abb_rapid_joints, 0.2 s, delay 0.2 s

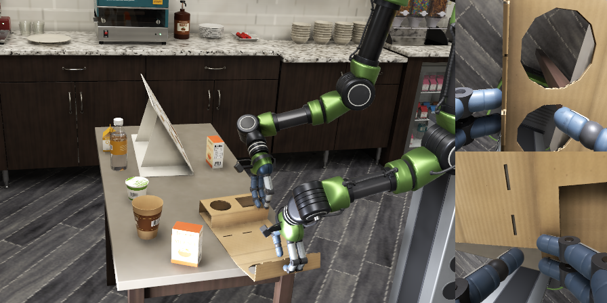R joints 2 3 68 55 -98 64, 408 -97 66, -10 33 -94, 30 -89 -35, 12, tips 0 -15 146, 12 14 146, -12 13 146. L joints 6 -11 85 44 -70 88, 391 178 40, 2 -3 -100, 31 -95 4, 39, tips 0 27 128, 12 -30 131, -12 -30 131. Torso joints 822. Base. Camera 670 1297 811, -9 -92 -38, -100 7 6
T_ROB_R: MoveAbsJ [2.3,3.4,68.5,55.3,-97.6,63.7], vmax, fine, tool0;
T_ROB_R: g_MoveTo 11.7;
T_ROB_R: Set_thumb [0.0,-15.3,145.6];
T_ROB_R: Set_index [11.5,13.6,146.0];
T_ROB_R: Set_middle [-11.5,13.5,145.9];
T_ROB_L: MoveAbsJ [5.8,-10.6,85.0,43.9,-70.0,88.3], vmax, fine, tool0;
T_ROB_L: g_MoveTo 39.3;
T_ROB_L: Set_thumb [0.0,26.8,127.9];
T_ROB_L: Set_index [11.5,-29.6,130.6];
T_ROB_L: Set_middle [-11.5,-29.5,130.6];
Set_torso [822.5];
Set_base [0.0,0.0,0.0];

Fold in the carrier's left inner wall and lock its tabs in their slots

T_ROB_R: MoveAbsJ [2.4,4.2,65.5,54.8,-96.6,62.0], vmax, fine, tool0;
T_ROB_R: g_MoveTo 45.6;
T_ROB_R: Set_thumb [0.0,-15.5,145.7];
T_ROB_R: Set_index [11.5,45.3,151.9];
T_ROB_R: Set_middle [-11.5,48.5,151.9];
T_ROB_L: MoveAbsJ [-3.8,-10.6,95.1,40.8,-71.2,103.0], vmax, fine, tool0;
T_ROB_L: g_MoveTo 46.9;
T_ROB_L: Set_thumb [0.0,32.8,130.1];
T_ROB_L: Set_index [11.5,-30.9,129.9];
T_ROB_L: Set_middle [-11.5,-31.8,130.9];
Set_torso [821.3];
Set_base [-0.1,0.0,0.0];
